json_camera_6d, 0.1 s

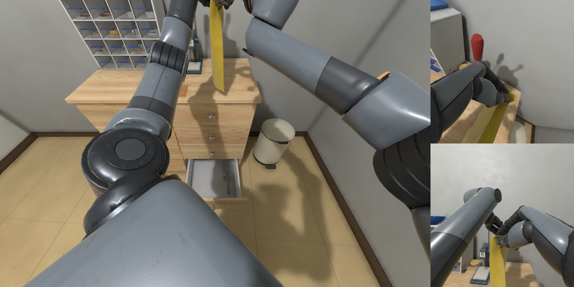R 14 -415 408, -60 -19 78, 22 -97 -6, 0, tips 16 40 124, 24 52 125, 6 53 125, -12 46 121. L 8 -579 568, 78 16 61, 52 38 -76, 0, tips 16 -38 124, 24 -52 125, 6 -51 125, -13 -48 121. Camera 1163, 0 -63 -78
{"right": {"position": [0.014, -0.415, 0.408], "rotation": [-0.770, -0.135, -0.624, 0.221, -0.973, -0.063], "gripper": 0.000, "thumb": [0.016, 0.040, 0.124], "index": [0.024, 0.052, 0.125], "middle": [0.006, 0.053, 0.125], "ring": [-0.012, 0.046, 0.121]}, "left": {"position": [0.008, -0.579, 0.568], "rotation": [0.353, -0.911, -0.214, 0.524, 0.382, -0.762], "gripper": 0.000, "thumb": [0.016, -0.038, 0.124], "index": [0.024, -0.052, 0.125], "middle": [0.006, -0.051, 0.125], "ring": [-0.013, -0.048, 0.121]}}

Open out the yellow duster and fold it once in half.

{"right": {"position": [0.014, -0.415, 0.408], "rotation": [-0.770, -0.135, -0.624, 0.221, -0.973, -0.063], "gripper": 0.001, "thumb": [0.018, 0.055, 0.119], "index": [0.023, 0.043, 0.122], "middle": [0.006, 0.047, 0.123], "ring": [-0.013, 0.047, 0.121]}, "left": {"position": [0.008, -0.579, 0.568], "rotation": [0.353, -0.911, -0.214, 0.524, 0.382, -0.761], "gripper": 0.000, "thumb": [0.018, -0.050, 0.120], "index": [0.023, -0.045, 0.123], "middle": [0.006, -0.048, 0.123], "ring": [-0.013, -0.047, 0.121]}}
